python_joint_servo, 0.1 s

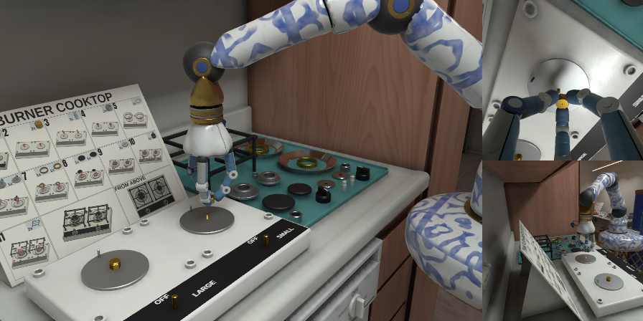R joints -38 44 1 69 -1 67 -140, 509 356 100, 0 0 -100, -100 2 0, 13, tips 0 -14 146, 12 7 146, -14 8 146. Torso joints 583. Base. Camera -48 903 472, 61 -70 -36, -76 -65 -2
arm.servo_j([-0.663, 0.772, 0.017, 1.200, -0.015, 1.169, -2.437])
arm.gripper.move(0.013)
arm.move_thumb(0.000, -0.014, 0.146)
arm.move_index(0.012, 0.007, 0.146)
arm.move_middle(-0.014, 0.008, 0.146)
torso.move(0.583)
base.move(0.000, 0.000, 0.000)

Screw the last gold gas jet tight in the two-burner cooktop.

arm.servo_j([-0.630, 0.793, 0.084, 1.185, -0.068, 1.163, -2.676])
arm.gripper.move(0.000)
arm.move_thumb(0.000, -0.009, 0.144)
arm.move_index(0.005, 0.003, 0.143)
arm.move_middle(-0.007, 0.004, 0.143)
